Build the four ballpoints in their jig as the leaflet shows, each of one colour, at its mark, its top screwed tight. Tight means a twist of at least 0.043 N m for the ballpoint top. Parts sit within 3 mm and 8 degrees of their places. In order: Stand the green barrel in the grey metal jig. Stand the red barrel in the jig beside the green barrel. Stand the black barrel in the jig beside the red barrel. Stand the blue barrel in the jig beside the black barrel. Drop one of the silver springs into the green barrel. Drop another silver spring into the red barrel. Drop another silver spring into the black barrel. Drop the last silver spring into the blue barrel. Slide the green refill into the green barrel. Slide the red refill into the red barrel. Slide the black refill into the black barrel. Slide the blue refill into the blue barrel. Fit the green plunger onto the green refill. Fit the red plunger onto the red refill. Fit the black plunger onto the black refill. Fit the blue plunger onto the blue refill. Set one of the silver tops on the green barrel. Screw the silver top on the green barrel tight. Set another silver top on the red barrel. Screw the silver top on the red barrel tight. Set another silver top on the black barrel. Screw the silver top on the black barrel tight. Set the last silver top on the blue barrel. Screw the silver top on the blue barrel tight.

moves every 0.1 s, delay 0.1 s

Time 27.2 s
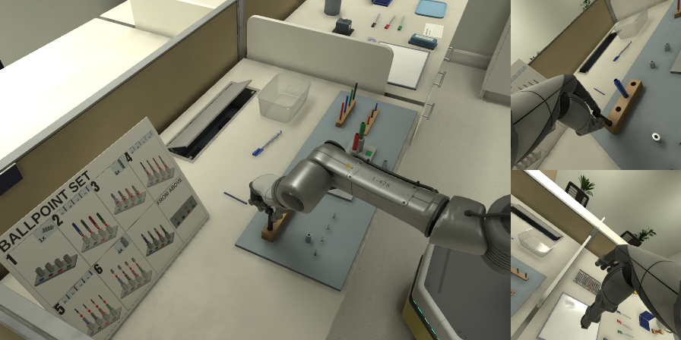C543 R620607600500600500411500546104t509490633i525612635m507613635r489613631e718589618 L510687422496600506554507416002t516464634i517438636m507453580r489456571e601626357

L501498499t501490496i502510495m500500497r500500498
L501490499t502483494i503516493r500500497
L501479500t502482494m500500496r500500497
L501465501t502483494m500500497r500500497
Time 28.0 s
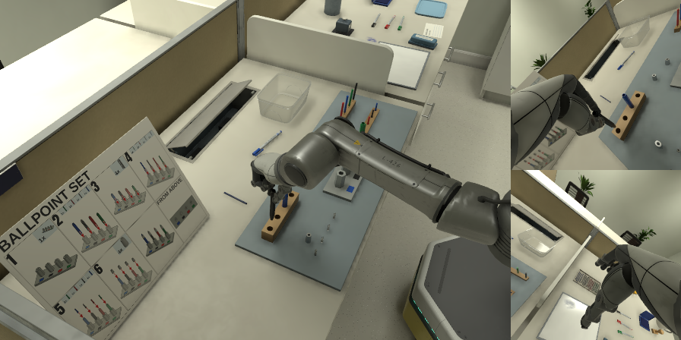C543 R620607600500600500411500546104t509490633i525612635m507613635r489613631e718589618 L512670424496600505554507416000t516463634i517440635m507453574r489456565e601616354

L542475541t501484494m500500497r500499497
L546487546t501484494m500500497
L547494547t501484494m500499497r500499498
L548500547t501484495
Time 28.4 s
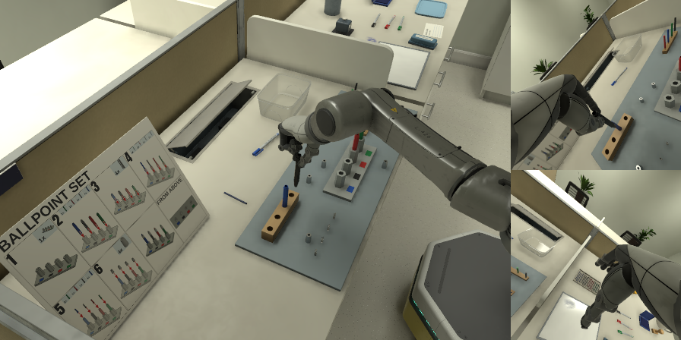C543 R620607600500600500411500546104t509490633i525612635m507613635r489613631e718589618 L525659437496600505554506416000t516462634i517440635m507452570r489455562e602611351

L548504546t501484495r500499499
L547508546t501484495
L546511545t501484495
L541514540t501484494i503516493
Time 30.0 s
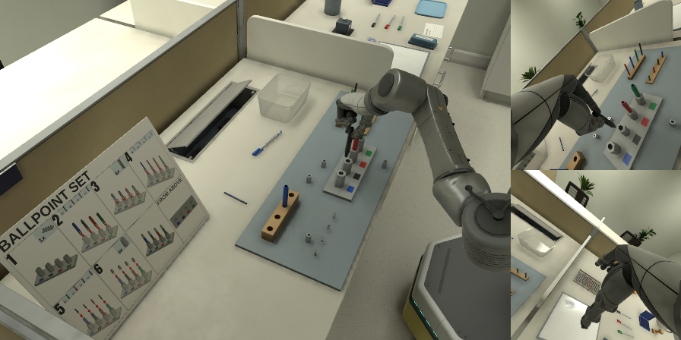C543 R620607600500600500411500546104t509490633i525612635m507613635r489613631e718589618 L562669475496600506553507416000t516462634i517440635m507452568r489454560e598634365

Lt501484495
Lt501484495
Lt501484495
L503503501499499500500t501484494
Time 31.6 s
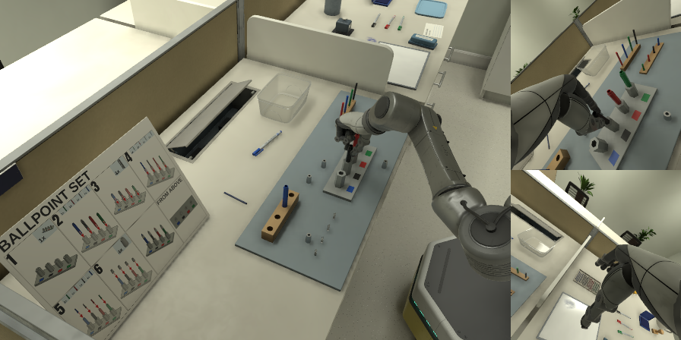C543 R620607600500600500411500546104t509490633i525612635m507613635r489613631e718589618 L564684476497600505554506416003t516464634i517438636m507452568r489454560e602643367

Lt500501500i500499500
Lt499504500i499495500m500500501r500500501
Lt499505500i499493500m500499504r500502505
Lm500500505r500501506
L501496499t500501500m500502508r500501506
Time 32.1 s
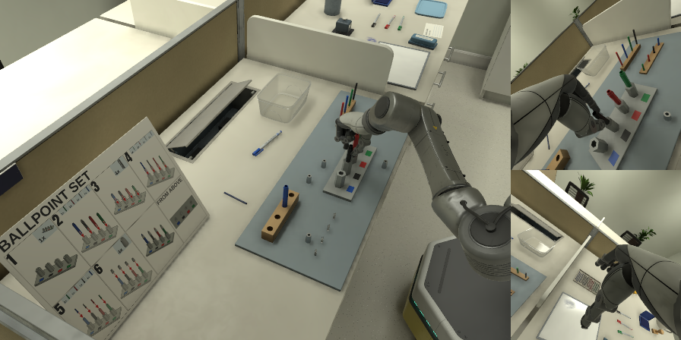C543 R620607600500600500411500546104t509490633i525612635m507613635r489613631e718589618 L564684476497600505554506416009t516468634i517434635m507451570r489455562e602643367

L501485499t500499500m500501505r500501506
L498474497
L489465490m499500502r500501503
L477464480m499500502
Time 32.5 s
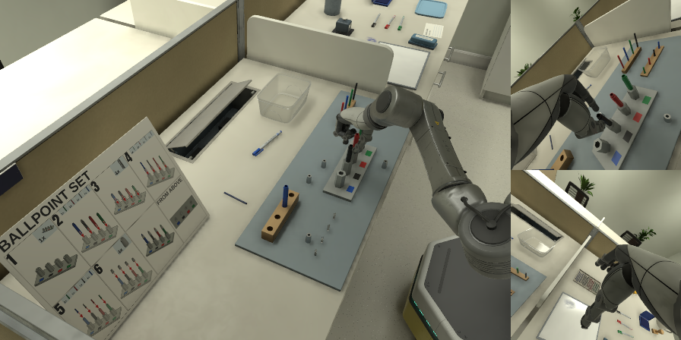C543 R620607600500600500411500546104t509490633i525612635m507613635r489613631e718589618 L564681476497600505554506416011t515469634i516430635m507453577r489456569e601640366

L463472470m500500502
L454484463m500500502
L450494459
L449501458
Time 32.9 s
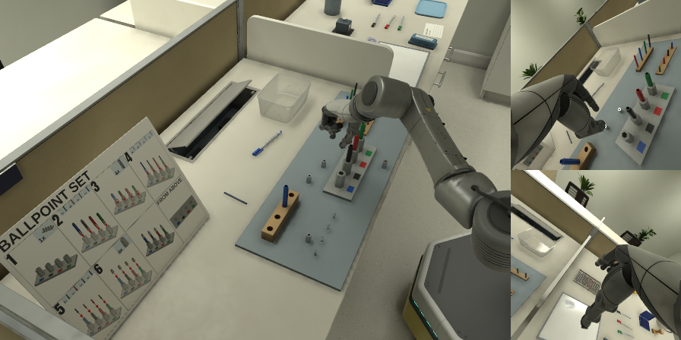C543 R620607600500600500411500546104t509490633i525612635m507613635r489613631e718589618 L553669467497600505554506416011t515468634i516430635m507453579r489457571e599627360

L450505459500500501500m500500501
L452509460
L457512464
L465514470500500501500
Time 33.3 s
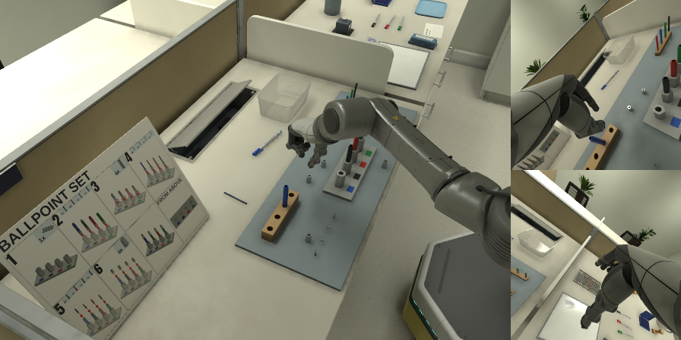C543 R620607600500600500411500546104t509490633i525612635m507613635r489613631e718589618 L532670451497600505553506416011t515468634i516430635m507453580r489457571e600620356

L476514480
L487512488
L495507495
hold
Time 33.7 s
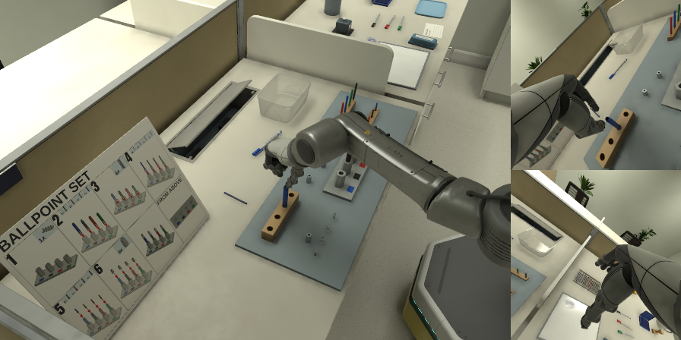C543 R620607600500600500411500546104t509490633i525612635m507613635r489613631e718589618 L518676439497600506553506415011t515468634i516430635m507453580r489457571e599621358

hold
hold
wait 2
L501498501
hold
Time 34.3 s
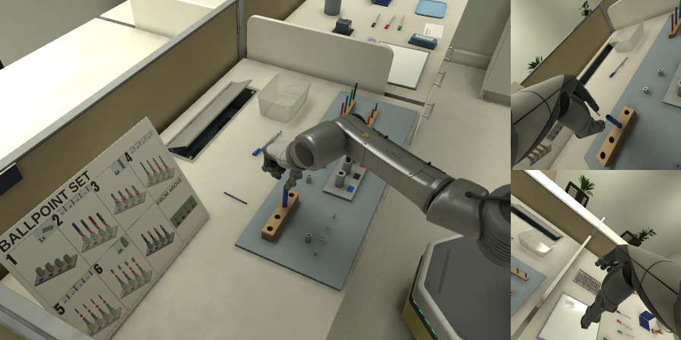C543 R620607600500600500411500546104t509490633i525612635m507613635r489613631e718589618 L518677439496600505553506416011t515468634i516430635m507453580r489457571e599621358

hold
hold
L506509502
L509519504
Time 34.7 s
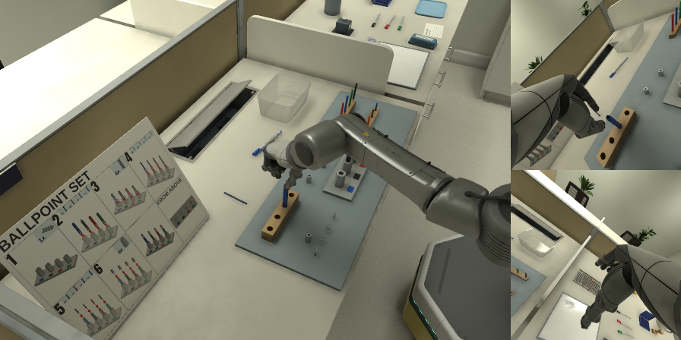C543 R620607600500600500411500546104t509490633i525612635m507613635r489613631e718589618 L517677439496600505553506416011t515468634i516430635m507453580r489457571e598621358

L508524504
L503522502i500502500
L501514500t500496500i500505500
hold
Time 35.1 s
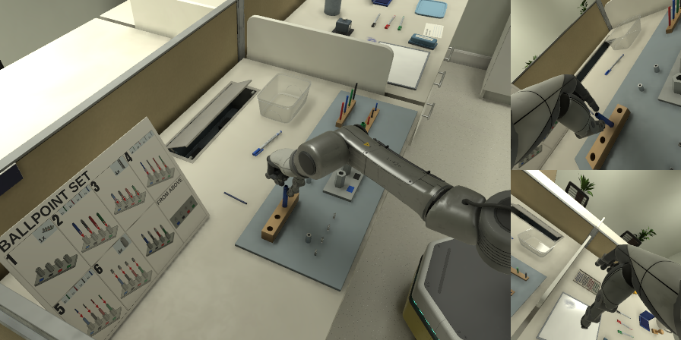C543 R620607600500600500411500546104t509490633i525612635m507613635r489613631e718589618 L520686441497600505553506416010t515468634i516431635m507453580r489457571e600626359

Li501505500
L502498500501499500500t501497500i501505500
Lt500497500i500505500
L501499500t500497500i500505500
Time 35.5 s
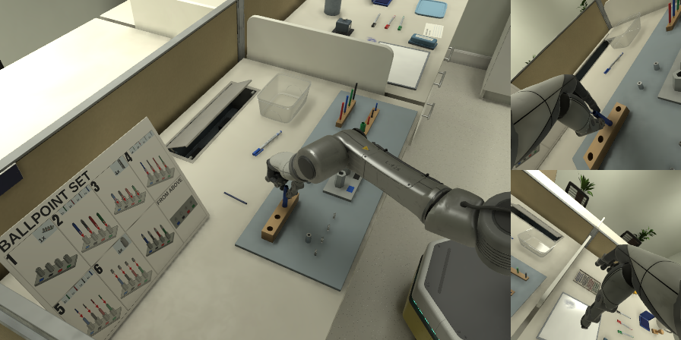C543 R620607600500600500411500546104t509490633i525612635m507613635r489613631e718589618 L520687441496600506554507416003t516464634i517437636m507453580r489457571e600627359

Lt500497499i501504498
Lt501491497i502510496m500500497r500499498
L501498500t502484494i503515493r500500497
L501491500t501484494i502515494m500500496r500500497
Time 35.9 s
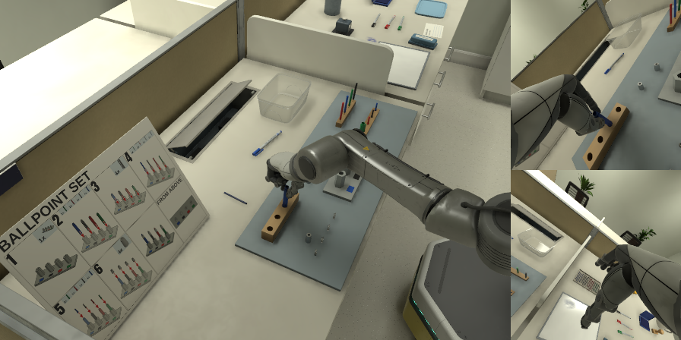C543 R620607600500600500411500546104t509490633i525612635m507613635r489613631e718589618 L520687441497600506554507416001t516464634i518439635m507453580r489456571e600627359

L501482500t501484495i502515494m500500497r500500497
L501470499t501484495m500500497r500500497
L504461501t501484495m500500497r500500497
L516459509t501484495m500500497r500500497
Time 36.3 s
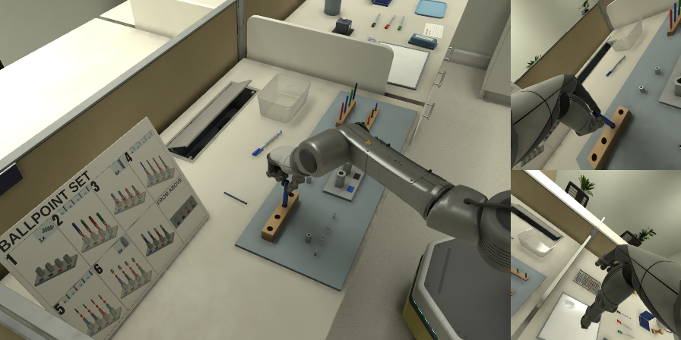C543 R620607600500600500411500546104t509490633i525612635m507613635r489613631e718589618 L520683441496600506554507416000t516463634i517440635m507453576r489456567e600624358

L530464517t501484495m500500497r500499497
L541473524t501484495m500500497r500499497
L546481528500500500500t501484494m500500497
L548489529t501484494m500500497r500499498
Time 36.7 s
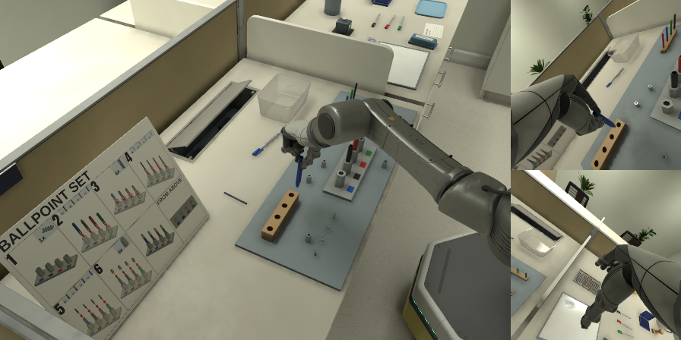C543 R620607600500600500411500546104t509490633i525612635m507613635r489613631e718589618 L527667445496600506554507416000t516463634i517440635m507452572r489456563e601617354

L548494529t501484494m500499497
L544502526t501485495r500498499
L538508522t501485495
L526513515t501485495
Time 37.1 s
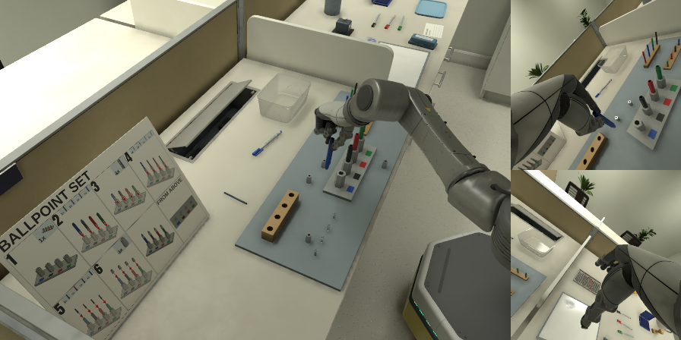C543 R620607600500600500411500546104t509490633i525612635m507613635r489613631e718589618 L547663457495600506554507416000t516462633i517440635m507452568r489454561e602621354

L514513508500500500500t501485495
L506509503t501484495
Lt501484495
Lt501484495
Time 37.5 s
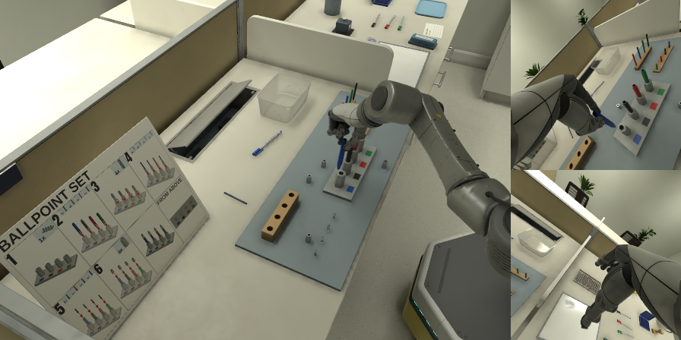C543 R620607600500600500411500546104t509490633i525612635m507613635r489613631e718589618 L556669463495600505554507416001t516462634i517440635m507451568r489453560e602627356

Lt501484494
L501500500t501484494
L505506502499500499500t501484494
L508512504498500498500t501485495
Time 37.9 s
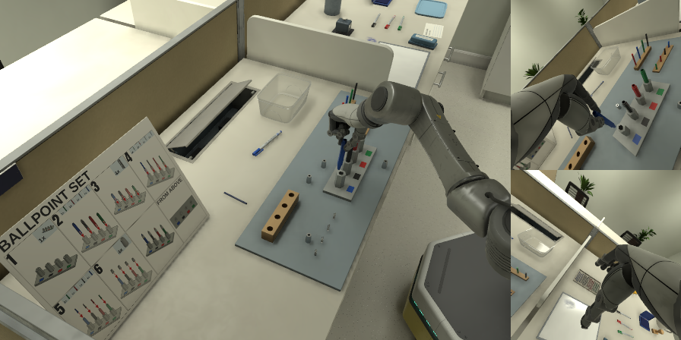C543 R620607600500600500411500546104t509490633i525612635m507613635r489613631e718589618 L556669463496600506554507416001t516462634i517440635m507451568r489453560e602627356

L507514503t501485495
L503514501t501485495
L502517500t501484495
L501520500t501484495
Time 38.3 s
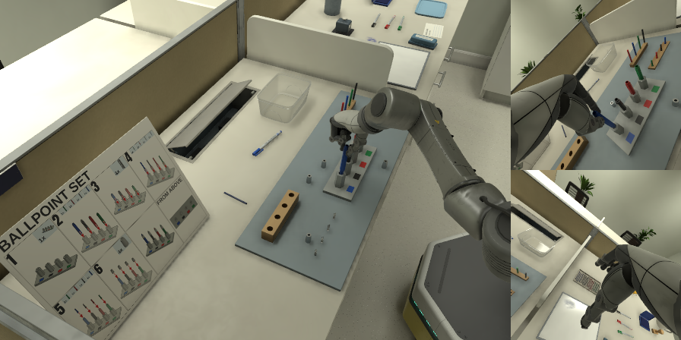C543 R620607600500600500411500546104t509490633i525612635m507613635r489613631e718589618 L558675464498600504554504416001t516462634i517440635m507451568r489453560e603630357

L501520499t501484495
L501517499t500488496i502512496
L501511499t500496499i501504499
L501506500t500501500i500500499
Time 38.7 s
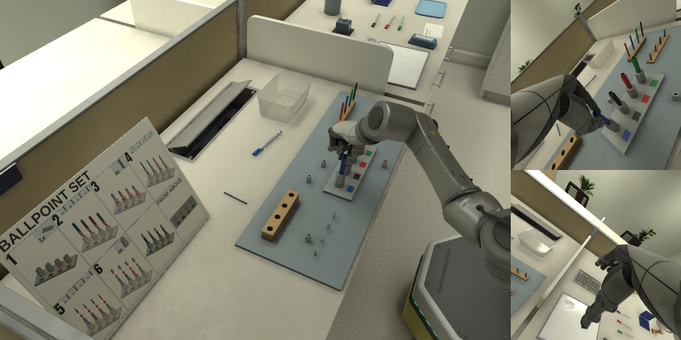C543 R620607600500600500411500546104t509490633i525612635m507613635r489613631e718589618 L558682464498600504554504416001t516462634i517440635m507451568r489453560e604635358

L501502500i500500499
Lt500501500i500499500
Li500499500
Lt500503500i500497500
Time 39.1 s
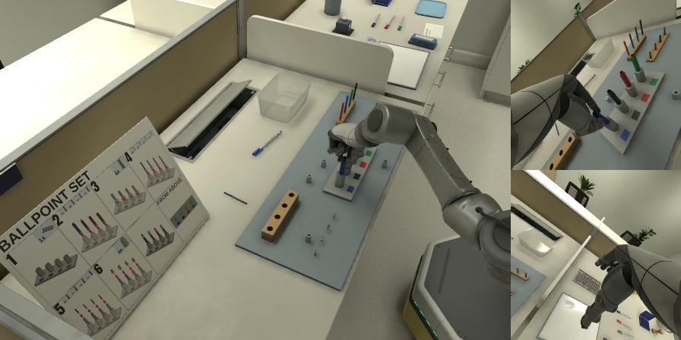C543 R620607600500600500411500546104t509490633i525612635m507613635r489613631e718589618 L558684464497600504554504416004t516465634i517438635m507451568r489453560e605636358

Lt499504500i499496500
Li499496500m500500502r500501502
Lt500499500i499499500m500502513r500503511
L501490499t500497500i500501500m500502512
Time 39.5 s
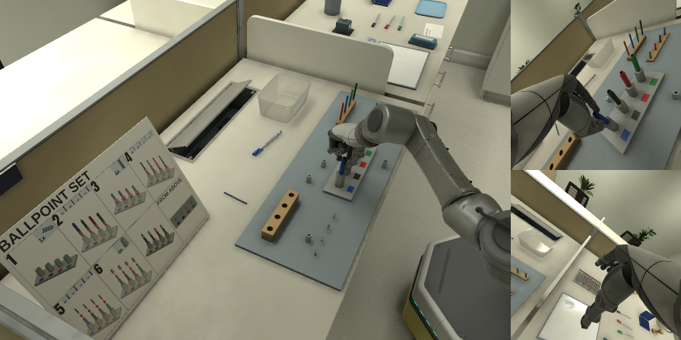C543 R620607600500600500411500546104t509490633i525612635m507613635r489613631e718589618 L558684464497600504554505416010t515468634i517433635m507452569r489454562e605636358

L501478499t501492498i501507498m500500506r500501505
L498466491501498500500t500498500i500500501m499499502r500500502e495474492
L495461480501495500500t500497500i500501500
L490475463501493501500t499504501i499497501
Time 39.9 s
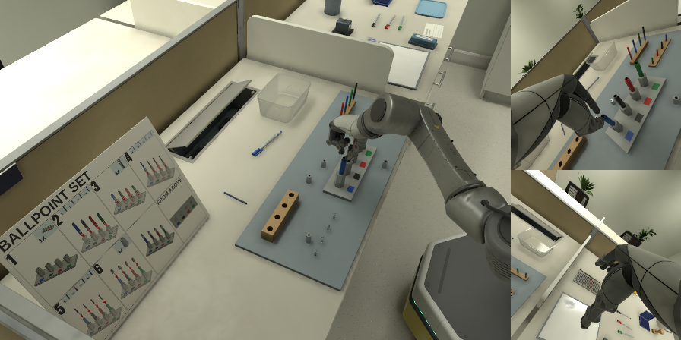C543 R620607600500600500411500546104t509490633i525612635m507613635r489613631e718589618 L557675462497600504556505417003t516463633i517436635m507453579r489456571e604631356

L487499449501492501500t500501500i500499500
L486523446502491501500t500501500
L487538452502491501500
L491546464501492501500
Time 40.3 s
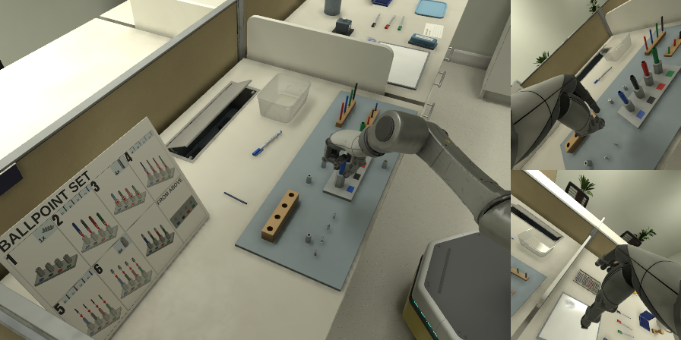C543 R620607600500600500411500546104t509490633i525612635m507613635r489613631e718589618 L552676443495600506565508425005t516465634i517435635m506453580r489456571e612621344

L495547476500492501500
L498540488500494501500
L500530495500496501500
L501516498500498501500
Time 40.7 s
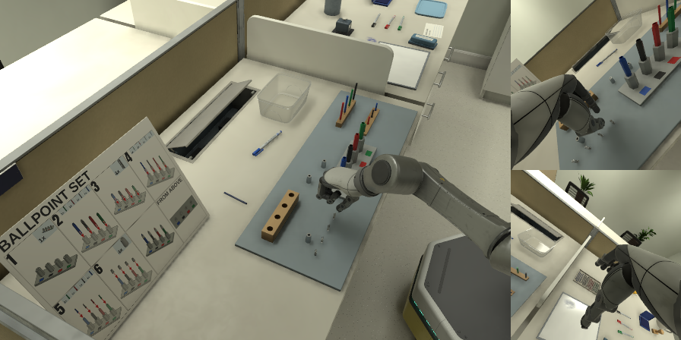C543 R620607600500600500411500546104t509490633i525612635m507613635r489613631e718589618 L549694434494600507572509431005t516464634i517435635m506453580r489456571e620631341

hold
hold
hold
L504507504
